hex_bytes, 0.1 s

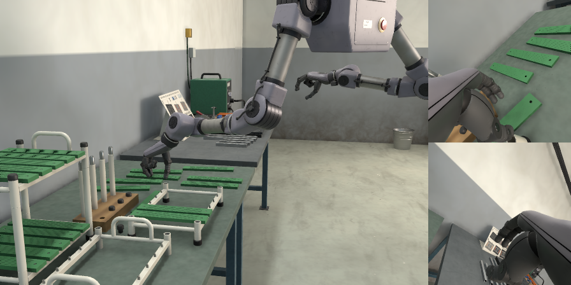R 397 206 1994, -49 78 39, -67 -63 40, 43, tips 15 18 124, 23 76 125, 5 76 125, -11 40 66, -27 38 59. L -207 458 1561, -1 100 1, 92 1 -39, 50, tips 15 -14 124, 23 -80 126, 5 -80 126, -11 -40 66, -27 -38 60. Base. Camera 556, 0 21 98, 100 0 0

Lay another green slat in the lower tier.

8008008008008008008CC8008008008008008008008008008008008008008008008447C085680E80276E793800800800800800800800800800800800800800800800800800800
